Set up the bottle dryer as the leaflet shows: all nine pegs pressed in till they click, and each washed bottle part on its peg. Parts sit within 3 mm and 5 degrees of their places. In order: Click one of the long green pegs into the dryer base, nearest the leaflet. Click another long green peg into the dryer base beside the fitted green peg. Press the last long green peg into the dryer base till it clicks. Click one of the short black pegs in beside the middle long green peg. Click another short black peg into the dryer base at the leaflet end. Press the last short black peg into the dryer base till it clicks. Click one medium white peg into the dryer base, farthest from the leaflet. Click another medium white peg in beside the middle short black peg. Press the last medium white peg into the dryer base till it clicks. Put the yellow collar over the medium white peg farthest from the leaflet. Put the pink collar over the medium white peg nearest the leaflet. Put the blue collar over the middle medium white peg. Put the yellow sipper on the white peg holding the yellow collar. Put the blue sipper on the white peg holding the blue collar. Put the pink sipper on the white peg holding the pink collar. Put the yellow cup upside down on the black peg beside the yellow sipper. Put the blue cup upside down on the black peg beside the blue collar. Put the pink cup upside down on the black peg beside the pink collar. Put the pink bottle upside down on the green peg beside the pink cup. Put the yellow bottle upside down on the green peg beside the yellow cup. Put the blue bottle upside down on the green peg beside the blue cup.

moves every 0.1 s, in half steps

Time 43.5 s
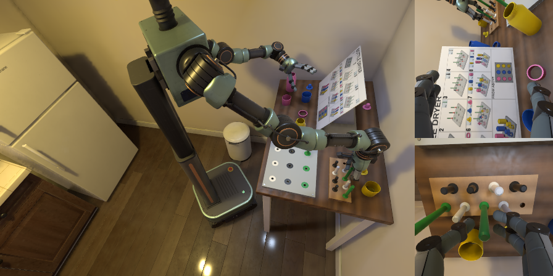C551 R609729355498600499531501595026t500478646i512522647m488521647e533645358 L590698479548542423455587520126t500575645i512426647m488426647e488647502

R496502500
hold
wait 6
R496496503t500503499i500498499m500498499
Rt500508497i500494498m500494498
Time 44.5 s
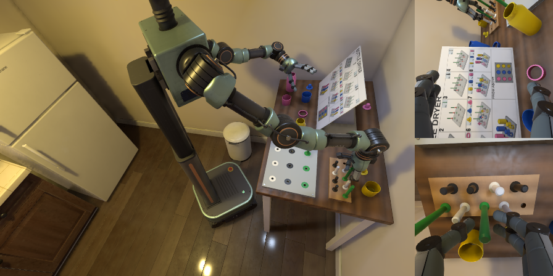C551 R608730354499600499531501595026t500478645i512521647m488521647e534645359 L590698479548542423455587520126t500575645i512426647m488426647e488647502

Rt500505500i500495500m500495500
hold
Rt500501502i500497501m500498501
Rt500503500i500496500m500496500
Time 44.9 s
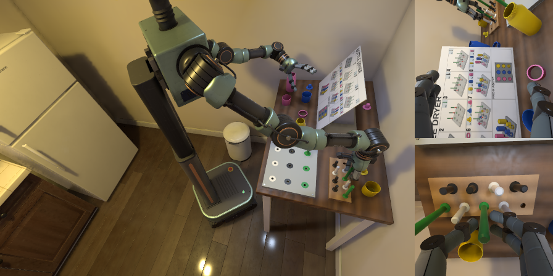C551 R609730355499600499531501595016t500483645i512516647m488516646e534645359 L590698479548542423455587520126t500575645i512426647m488426647e488647502

Rt500505500i500495500m500495500
Rt500505500i500495500m500495500
Rt500504500i500495500m500496500
Ri500498500m500495500
